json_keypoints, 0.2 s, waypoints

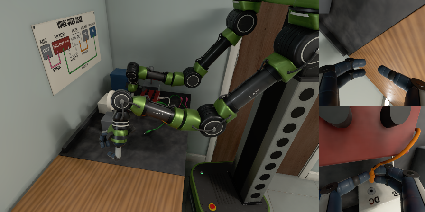R 671 -254 39, 18 23 -96, 17 95 26, 5, tips 0 -12 128, 12 10 130, -12 10 130. L 731 234 123, 48 -13 -86, -47 79 -39, 24, tips 0 21 129, 12 -20 131, -12 -20 131. Base. Camera 571 786 688, -7 -84 -54, -100 7 2
{"right": {"points": [649.5, -281.5, 153.7, 669.0, -266.5, 35.6, 673.4, -242.3, 42.1], "thumb": [0.0, -12.3, 128.2], "index": [11.5, 10.2, 130.1], "middle": [-11.5, 10.4, 130.4]}, "left": {"points": [673.0, 249.6, 226.5, 720.8, 251.0, 114.3, 741.4, 216.5, 131.1], "thumb": [0.0, 20.9, 129.3], "index": [11.5, -19.9, 130.6], "middle": [-11.5, -19.7, 130.6]}, "base": [0.0, 0.0, 0.000]}

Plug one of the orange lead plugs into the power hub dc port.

{"right": {"points": [650.3, -265.0, 184.5, 671.4, -249.8, 66.9, 674.1, -230.5, 71.6], "thumb": [0.0, -7.8, 126.4], "index": [11.5, 7.2, 128.6], "middle": [-11.5, 5.7, 127.8]}, "left": {"points": [672.9, 249.7, 226.5, 720.8, 251.1, 114.3, 741.4, 216.6, 131.1], "thumb": [0.0, 21.0, 129.2], "index": [11.5, -19.6, 130.6], "middle": [-11.5, -20.4, 130.7]}, "base": [-0.1, 0.2, 0.000]}
